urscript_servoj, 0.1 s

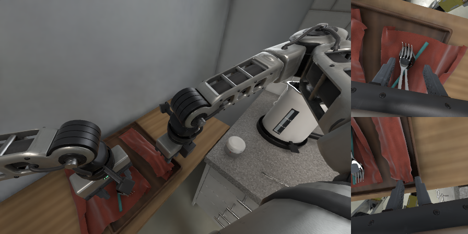R joints 97 42 -108 137 -104 69 -106, 305 -95 79, 12 16 -98, 39 -91 -10, 23. L joints 79 32 -93 128 -103 89 -59, 292 74 55, 0 0 -100, -40 92 0, 57. Torso joints 483. Base. Head -22 45. Camera 115 -31 449, 66 -27 -71, -37 -93 0
servoj([1.6927, 0.7412, -1.8813, 2.3848, -1.8123, 1.1997, -1.8580]) # right
rq_move(201) # right
servoj([1.3758, 0.5577, -1.6301, 2.2416, -1.7999, 1.5458, -1.0382]) # left
rq_move(122) # left
set_torso([0.483])
set_base([0.000, 0.000, 0.0000])
set_head([-0.3844, 0.7847])

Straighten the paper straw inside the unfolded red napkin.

servoj([1.6929, 0.7424, -1.8814, 2.3859, -1.8125, 1.1998, -1.8581]) # right
servoj([1.4016, 0.6037, -1.6037, 2.1530, -1.7556, 1.5398, -1.1748]) # left
set_head([-0.3832, 0.7847])
